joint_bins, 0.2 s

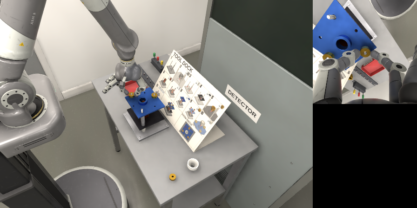R joints -8 27 2 128 -10 29 -132, 467 77 1010, 0 0 -100, -73 68 0, 24, tips 0 -24 175, 30 119 162, 0 24 178, -30 126 155. Torso joints 915. Base. Camera 211 -651 1792, 31 58 -75, 88 -48 -1

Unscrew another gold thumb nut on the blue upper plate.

106 128 103 127 153 131 190 49 128 127 128 128 127 128 128 129 128 128 128 128 128 128 128 128
